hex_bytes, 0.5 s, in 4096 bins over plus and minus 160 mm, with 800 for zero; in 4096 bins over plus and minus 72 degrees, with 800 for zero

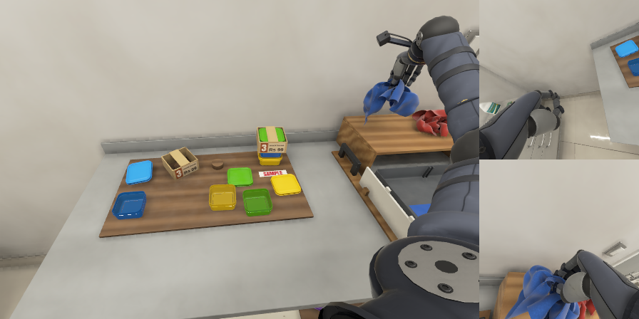R 491 279 705, 7 98 18, 42 -19 89, 0, tips 17 38 125, 23 55 127, 1 51 127, -12 47 122, -27 49 109. L -545 287 122, 2 100 -2, 58 -3 -82, 0, tips 33 -78 95, 28 -110 122, 5 -40 64, -10 -37 59, -22 -38 55. Base. Head -34 40. Camera 563, 0 64 77, 100 0 0

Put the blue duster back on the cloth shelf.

68196EB958087F0852FED800800800800800800800800800800800800800800800800800800800800800FFF800800800800800800800800800800800800800800800800800800800800
